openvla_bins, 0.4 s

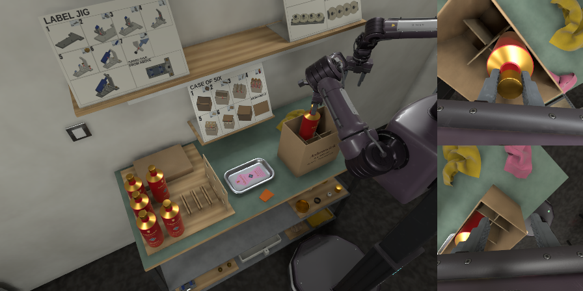R 633 -303 1307, 4 67 74, 95 21 -23, 61. L 463 -175 1332, 4 66 75, 31 -72 62, 31. Base. Camera 1214, -4 -66 -75

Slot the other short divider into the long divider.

128 128 128 128 128 128 141 128 145 146 128 128 128 0 128 128 128
